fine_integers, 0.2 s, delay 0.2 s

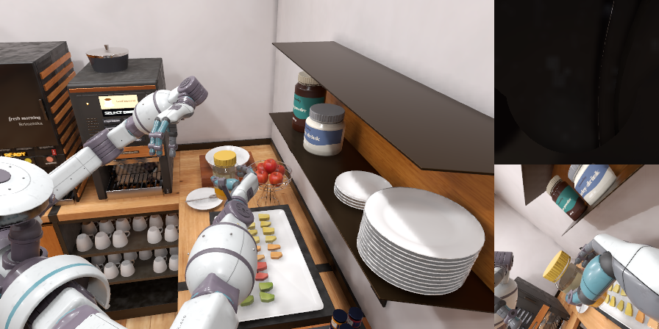R 594 -285 534, 36 92 -18, 93 -36 0, 74, tips 20 10 153, 29 105 155, 5 106 155. L 504 -96 601, -47 -19 -86, 81 30 -51, 100, tips 22 2 154, 30 -118 155, 6 -118 155. Camera -111 -856 1110, 70 50 -51, 58 -81 1
59381,-28470,53414,-16324,-11139,-13634,7436,1980,1039,15336,2879,10475,15466,513,10554,15471,50363,-9566,60135,-15870,-22804,6363,9952,2158,196,15354,2995,-11760,15481,588,-11832,15460

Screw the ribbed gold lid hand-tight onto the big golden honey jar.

58492,-34446,58303,-18875,-8537,-15764,5970,2407,4530,14846,2898,8317,15265,521,9436,15336,47834,-7392,60651,-15238,-21644,7832,9991,2197,205,15338,2994,-11835,15477,586,-11812,15459
